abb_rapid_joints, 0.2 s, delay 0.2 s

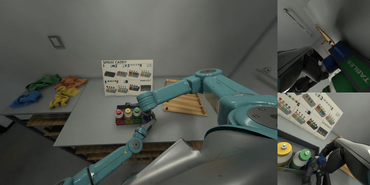R joints 68 54 -91 132 34 -108 126, 382 -268 132, 1 0 -100, 65 -76 1, 23, tips 8 26 123, 24 61 125, 8 68 126. L joints 37 -8 -93 69 -74 -25 24, 376 -272 99, 91 -41 -7, 41 91 -1, 16, tips 6 -26 123, 14 -70 125, 6 -45 63. Torso joints 376. Base. Head -32 45. Camera 114 -42 615, 60 -38 -70, -54 -84 0
T_ROB_R: MoveAbsJ [67.9,53.6,-90.7,132.4,33.7,-107.8,126.3], vmax, fine, tool0;
T_ROB_R: g_MoveTo 22.9;
T_ROB_R: Set_thumb [7.7,26.5,123.5];
T_ROB_R: Set_index [24.2,60.8,125.0];
T_ROB_R: Set_middle [7.6,68.0,126.1];
T_ROB_L: MoveAbsJ [37.2,-8.5,-92.6,69.2,-74.1,-25.3,24.2], vmax, fine, tool0;
T_ROB_L: g_MoveTo 16.4;
T_ROB_L: Set_thumb [6.2,-25.8,122.7];
T_ROB_L: Set_index [14.5,-69.6,124.7];
T_ROB_L: Set_middle [6.2,-44.7,62.7];
Set_torso [376.1];
Set_base [0.0,0.0,0.0];
Set_head [-32.4,44.7];

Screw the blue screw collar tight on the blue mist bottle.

T_ROB_R: MoveAbsJ [68.2,53.7,-90.2,132.6,34.6,-108.9,126.4], vmax, fine, tool0;
T_ROB_R: g_MoveTo 21.3;
T_ROB_R: Set_thumb [7.1,26.2,123.6];
T_ROB_R: Set_index [24.3,61.8,125.0];
T_ROB_R: Set_middle [7.2,68.9,126.0];
T_ROB_L: MoveAbsJ [37.2,-7.5,-92.2,71.3,-68.9,-25.6,18.9], vmax, fine, tool0;
T_ROB_L: g_MoveTo 14.6;
T_ROB_L: Set_thumb [6.2,-24.9,122.7];
T_ROB_L: Set_index [14.4,-70.9,124.7];
T_ROB_L: Set_middle [6.3,-44.5,63.3];
Set_base [0.1,0.1,0.0];
Set_head [-32.5,44.6];
